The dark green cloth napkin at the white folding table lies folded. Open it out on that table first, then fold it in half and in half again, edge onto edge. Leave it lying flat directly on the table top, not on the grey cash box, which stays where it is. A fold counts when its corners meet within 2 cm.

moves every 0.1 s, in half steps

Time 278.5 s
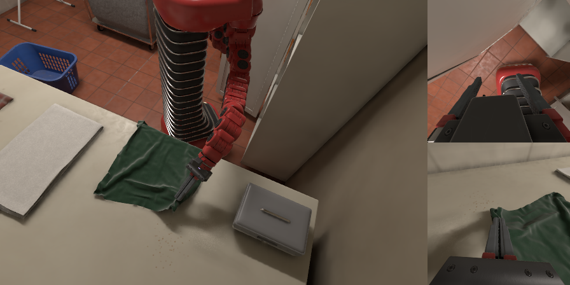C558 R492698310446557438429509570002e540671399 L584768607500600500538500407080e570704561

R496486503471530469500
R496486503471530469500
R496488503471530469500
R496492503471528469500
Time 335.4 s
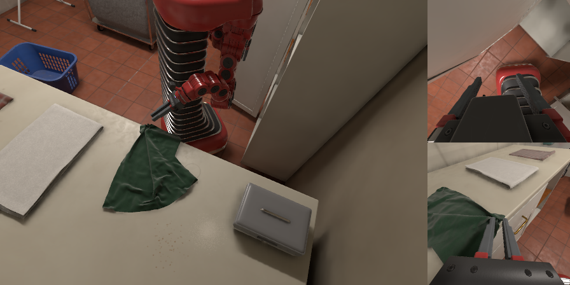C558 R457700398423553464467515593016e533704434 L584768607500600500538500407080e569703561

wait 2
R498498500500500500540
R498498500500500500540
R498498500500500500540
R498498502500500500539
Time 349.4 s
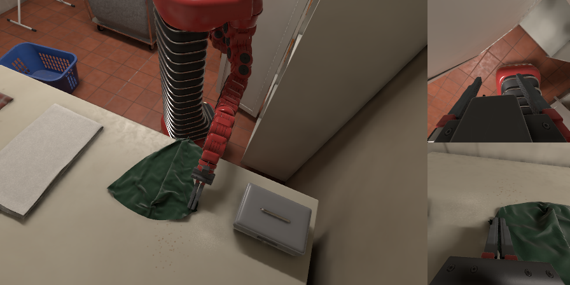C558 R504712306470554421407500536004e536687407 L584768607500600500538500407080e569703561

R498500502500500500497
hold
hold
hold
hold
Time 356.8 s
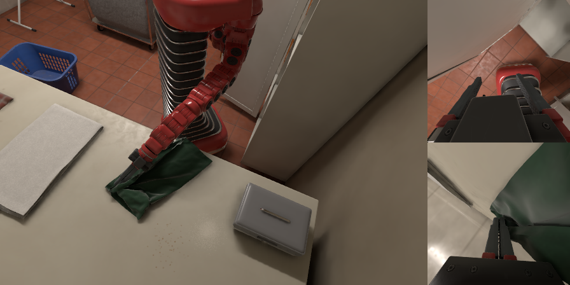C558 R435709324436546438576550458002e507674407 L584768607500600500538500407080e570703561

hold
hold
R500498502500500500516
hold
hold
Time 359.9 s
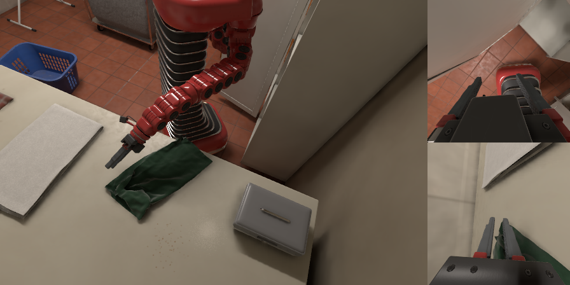C558 R428699337436549441518584550018e507663412 L584768607500600500538500407080e569704561

R509494502533472530500
R509494502533472530500
R509494502533472530500
R509494502535472529500
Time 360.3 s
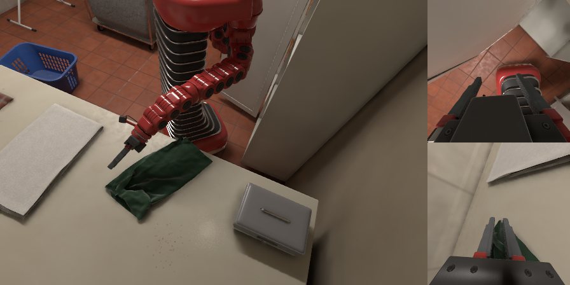C558 R429698337437550440497575566018e508662413 L584768607500600500538500407080e569704561

R511494502535472529500
R511494502535472529500
R511496504532472528500
R511496504532472528500
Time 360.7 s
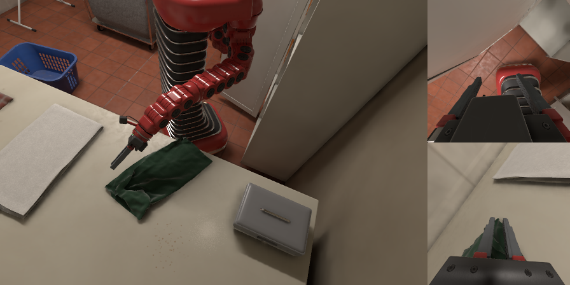C558 R431697337438551440476560576018e509662413 L584768607500600500538500407080e569704561

R511498504534470528500
R511498502535470529500
R511498502535472529500
R509496502533472530500e497534505
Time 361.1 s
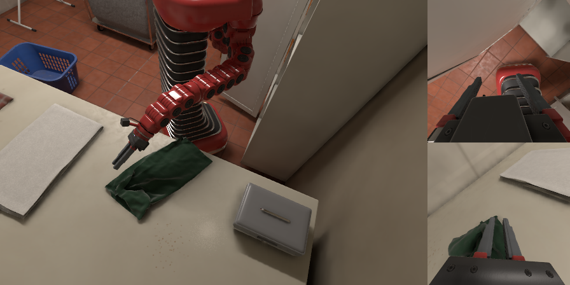C558 R433697337439552440456541580018e509664413 L584768607500600500538500407080e569704561

R509494502533472530500e487550507
R511496504533472530500e482558512
R511500504533470530500
R511500502530472526500
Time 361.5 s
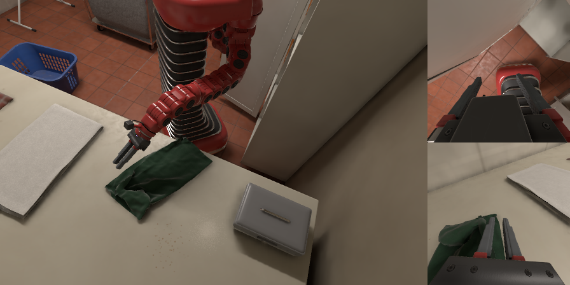C558 R435697338440554441440518578018e508671415 L584768607500600500538500407080e569704561

R509502502524478519500
hold
hold
hold
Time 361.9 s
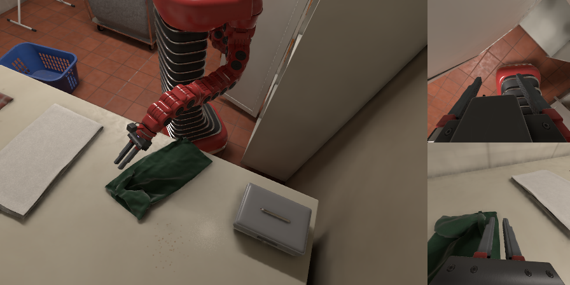C558 R435697338441555441433507574018e506673415 L584768607500600500538500407080e569704561

hold
hold
R510496471499492506482
R522496440497484513500
R535502405496476519500e511504463
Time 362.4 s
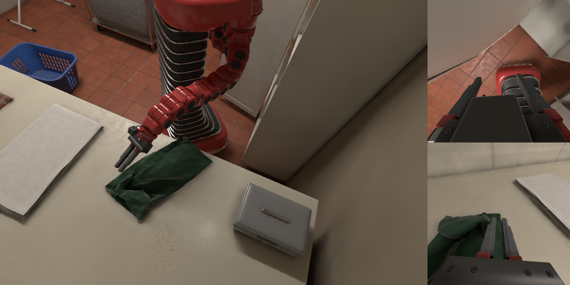C558 R437697333442552438430505571005e507673414 L584768607500600500538500407080e569704561

R542508389494474522500e507508458
R541516391492476520500
R536524407489480517500e506494460
R526522437e503496475
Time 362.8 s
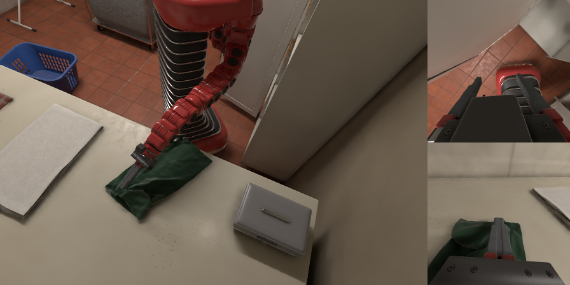C558 R443700317444545430422500562000e508672407 L584768607500600500538500407080e569704561

hold
R507502484
hold
hold
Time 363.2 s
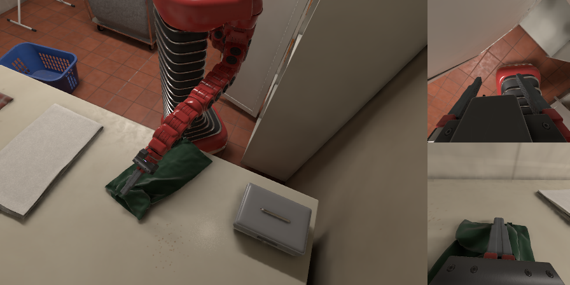C558 R444701314445542428420500561000e508672405 L584768607500600500538500407080e569704561

hold
R500514500
R500532500
R500548500498498500500
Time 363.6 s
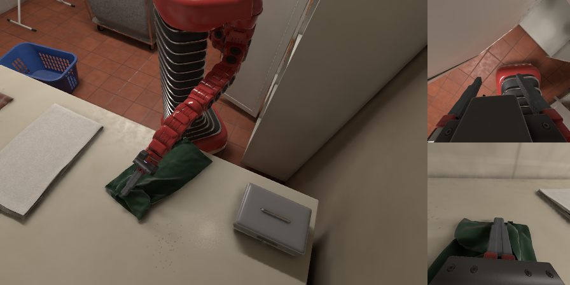C558 R444703314445542428420500561000e508672405 L584768607500600500538500407080e569704561

R500550500
R500540502
hold
hold
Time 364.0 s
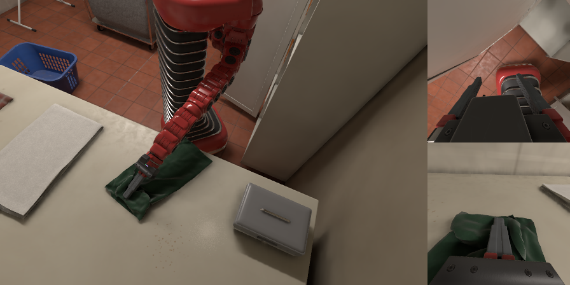C558 R444710313446542427420500560000e508675405 L584768607500600500538500407080e569704561

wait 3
R498498502
R498500502
R498504502
R498506502
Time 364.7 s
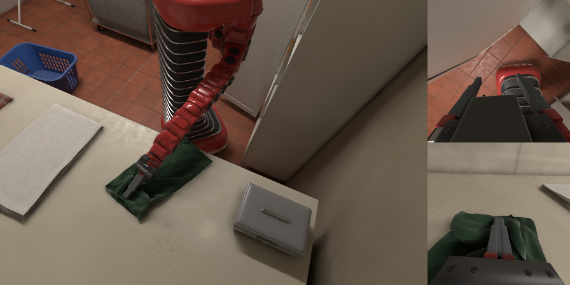C558 R444711314446542427420500560000e507676405 L584768607500600500538500407080e569704561

R500508502e500498498
R500508502e499494496
R500508502e499488496
R500510502e499492494
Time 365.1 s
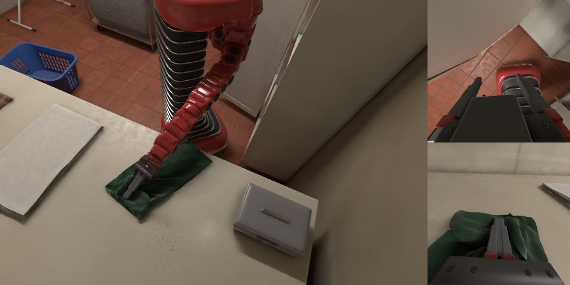C558 R444712313445541427420500560000e507675405 L584768607500600500538500407080e569704561

R500510502e497492496
R498498502500500500500e500502500
hold
hold
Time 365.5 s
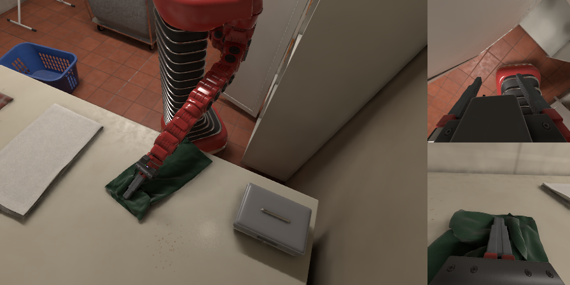C558 R444712313445541427420500560000e507674405 L584768607500600500538500407080e569704561

hold
R500498502
hold
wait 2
R498500502502500498500e496490499
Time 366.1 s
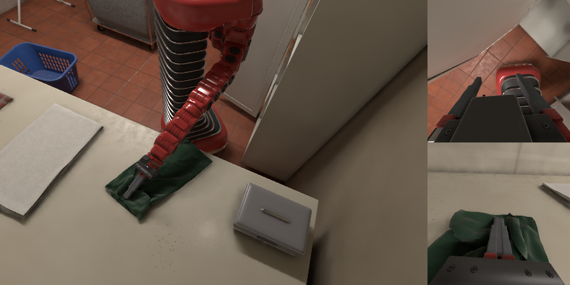C558 R444712313445541427420500560000e507675405 L584768607500600500538500407080e569704561

Re496490499
hold
R500500502500500500500
hold
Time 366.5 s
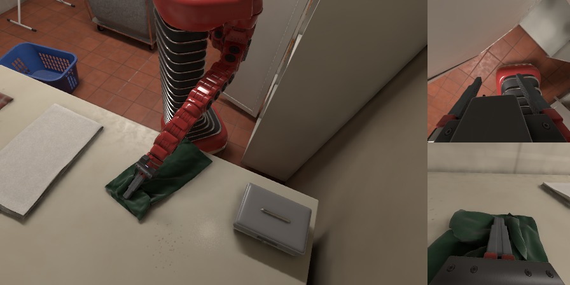C558 R444712314446542427420500560000e507673405 L584768607500600500538500407080e569704561

hold
hold
hold
R488500509502500500540e488476502
R479500517502500500540e482464502
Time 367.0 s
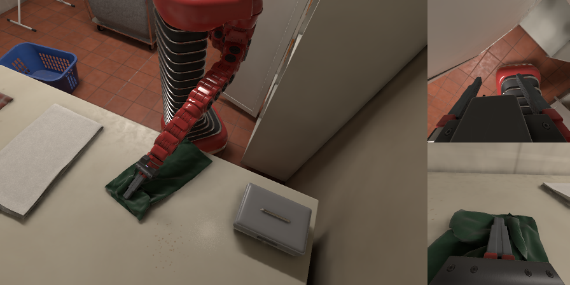C558 R444712314445541427420500560000e507673405 L584768607500600500538500407080e569704561

R472500522502500498540e475460507
R472500524500500498540e475462507
R472500522500500498540
R474500520500500500540
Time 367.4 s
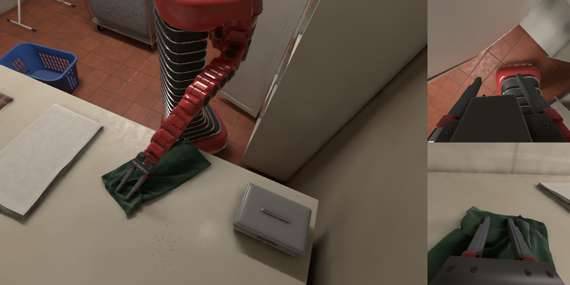C558 R440712317445541427420500560047e504668406 L584768607500600500538500407080e569704561

R475500517502500500534
R479500515
R486500511
hold
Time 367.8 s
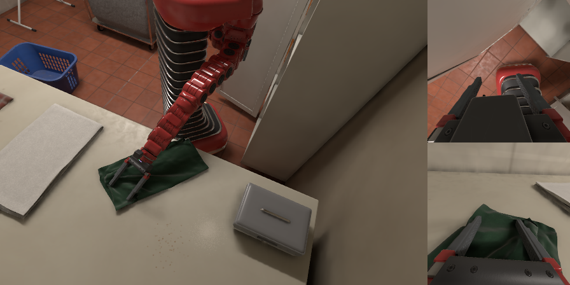C558 R437712319445541427420500560080e501666407 L584768607500600500538500407080e569704561

R495500505500500498500
hold
hold
hold
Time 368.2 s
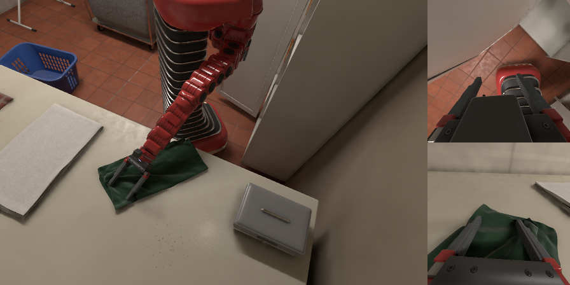C558 R437712319446542427420500560080e501665407 L584768607500600500538500407080e569704561

R495472507504504497500
R493446514505510495500
R483432526505522495500
R475436538505534495500
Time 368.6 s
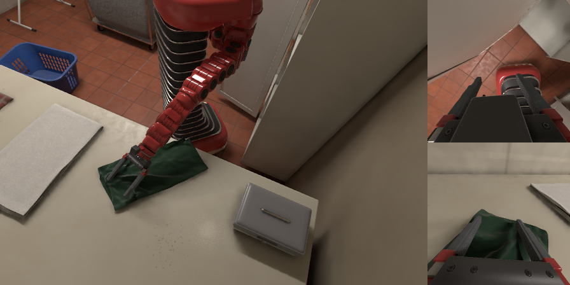C558 R435706321442544431423500564080e502660407 L584768607500600500538500407080e569704561

R477458536504532497500
R485476524
R492484512500512500500
R497494505
